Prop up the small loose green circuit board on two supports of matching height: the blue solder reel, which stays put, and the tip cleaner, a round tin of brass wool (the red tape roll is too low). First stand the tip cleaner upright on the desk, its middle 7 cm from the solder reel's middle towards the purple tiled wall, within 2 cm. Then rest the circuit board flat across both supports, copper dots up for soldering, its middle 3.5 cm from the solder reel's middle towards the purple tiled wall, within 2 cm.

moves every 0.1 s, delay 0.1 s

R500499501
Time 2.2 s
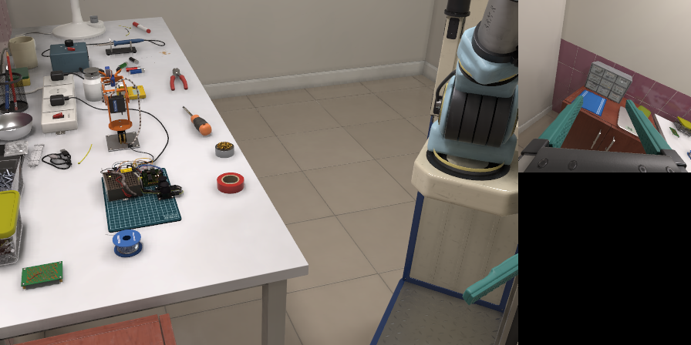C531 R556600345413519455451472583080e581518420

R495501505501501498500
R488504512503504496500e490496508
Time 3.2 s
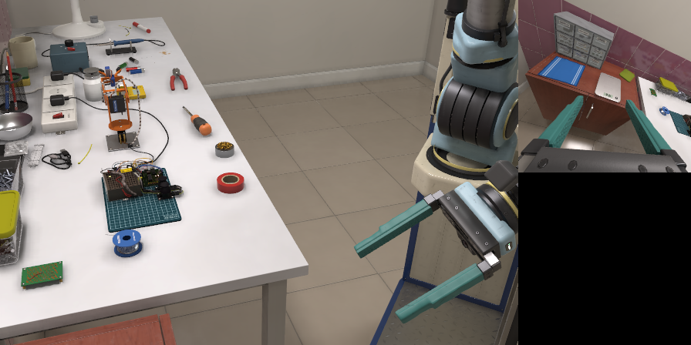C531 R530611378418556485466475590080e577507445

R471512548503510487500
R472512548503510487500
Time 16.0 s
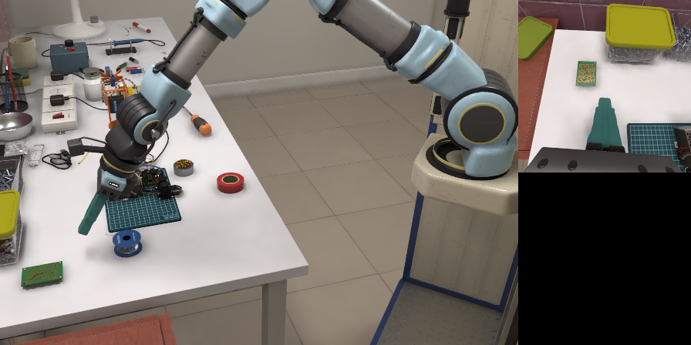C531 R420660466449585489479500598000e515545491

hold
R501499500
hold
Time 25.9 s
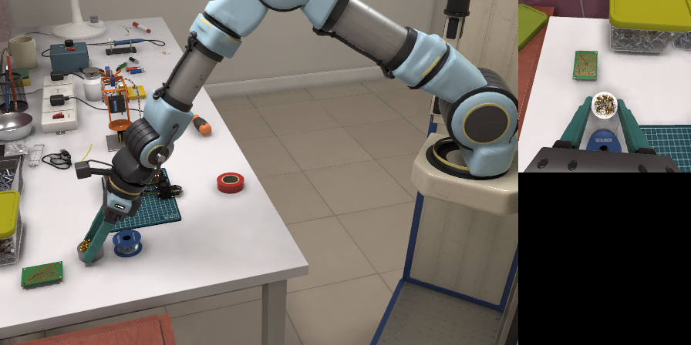C531 R420670465447584489480500598045e512548483

R501500500
R501500500500500500523
hold
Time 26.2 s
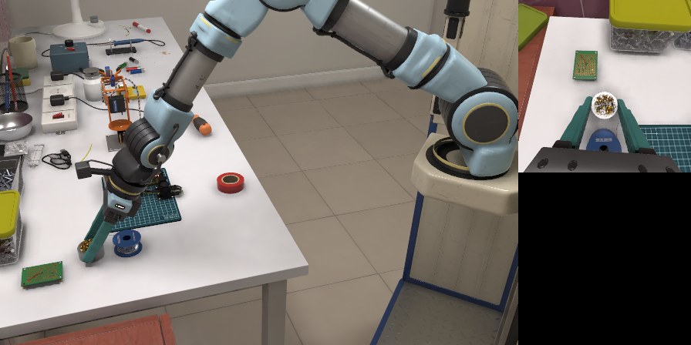C531 R421670465447584489480500598045e512548483

hold
hold
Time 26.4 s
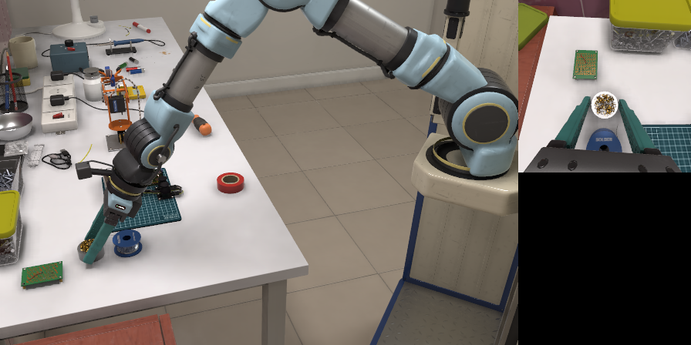C531 R421670465448584489480500598058e512548483

hold
hold
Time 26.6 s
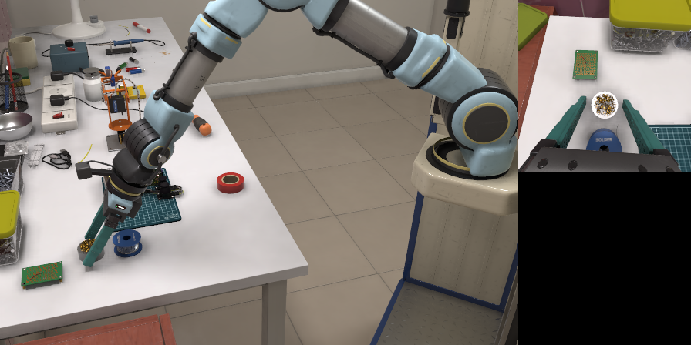C531 R421670465448584489480500598068e512548483

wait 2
R500489500500499500500
R498478498
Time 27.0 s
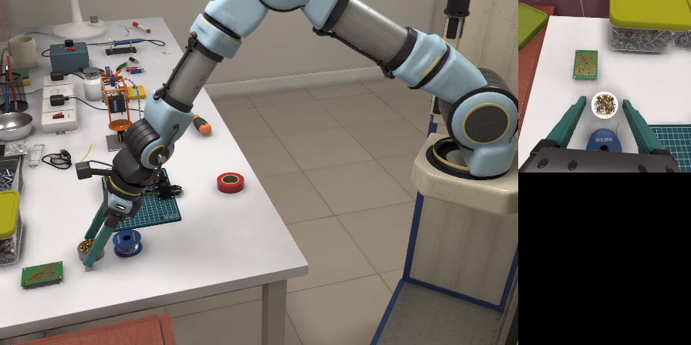C531 R421670465448584489480500598068e512548483

R491468493500499501500
R484465485500498502500
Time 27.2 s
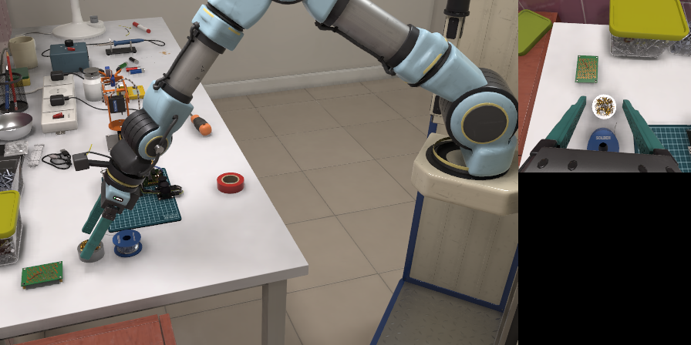C531 R420664464448584488479500598068e513546485

R475473478499498502500
R468485472499498502500
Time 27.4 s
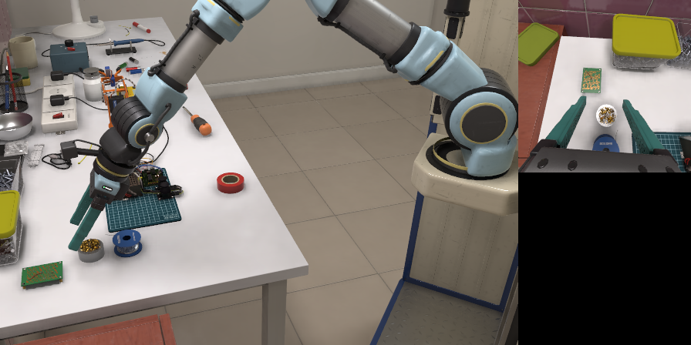C531 R415656461446583488477500597068e515544487

R470501475499498502500
R477512480500498502500
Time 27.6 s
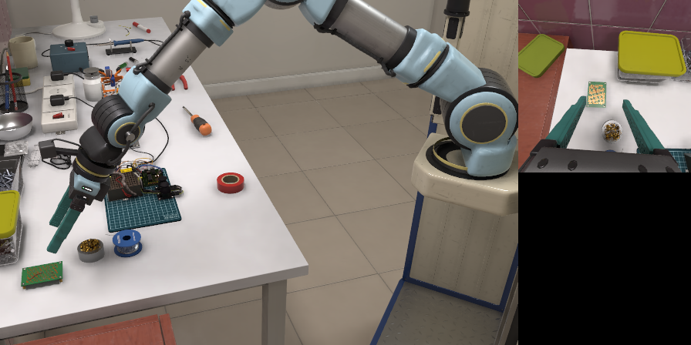C531 R408655455446583486476500597068e512548487

R486516488
R494514494500499501500
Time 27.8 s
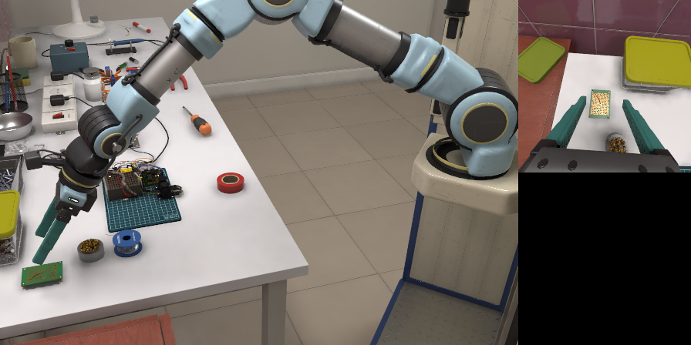C531 R403658451445582486474500597068e509554485

R499508499
R500503499
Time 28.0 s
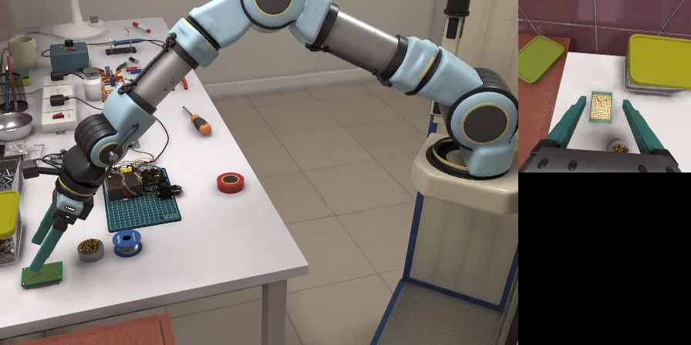C531 R402662450445582485474500597068e507557484

hold
R501499500
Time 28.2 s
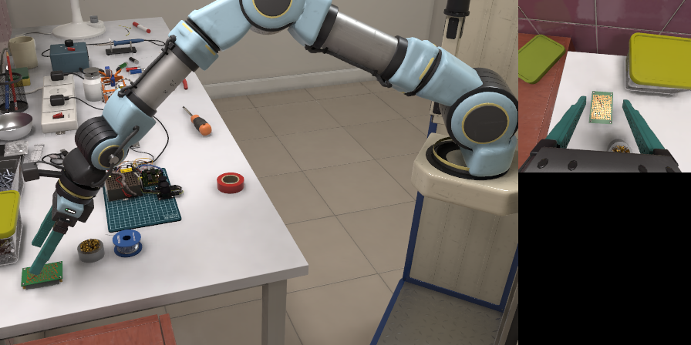C531 R402662450445582485474500597068e506558484

hold
hold
R503506499500499500500
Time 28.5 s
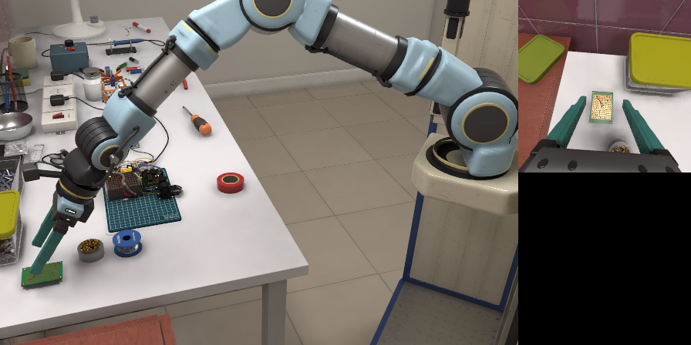C531 R402662450445582485474500597068e506558483

R505513498499498500500
R504516499
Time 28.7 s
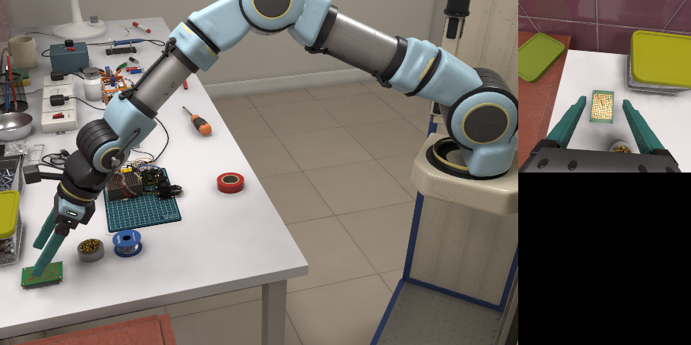C531 R403664450445582485473500596068e506558483

R502514500
R501511499
